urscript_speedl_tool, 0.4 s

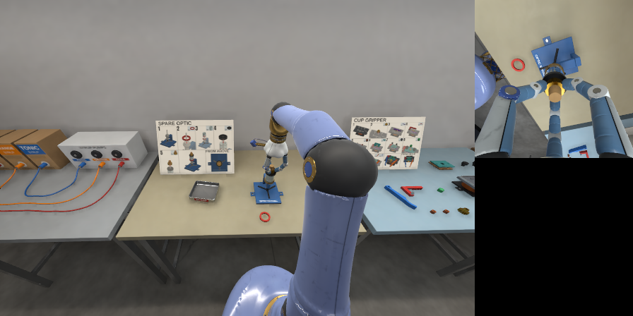R 151 465 506, 0 100 0, 73 -1 68, 25, tips 0 -21 146, 21 11 146, -14 11 145. Base. Camera 1491, 0 62 78, 100 0 0

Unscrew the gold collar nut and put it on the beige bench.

speedl(in_tool([0.002, 0.001, -0.001, 0.00, 0.00, -2.10]), a=5)
rq_move(237)
set_thumb([0.000, 0.000, 0.000])
set_index([0.000, 0.000, 0.000])
set_middle([-0.003, -0.001, 0.002])
set_base([0.001, 0.000, -0.002])
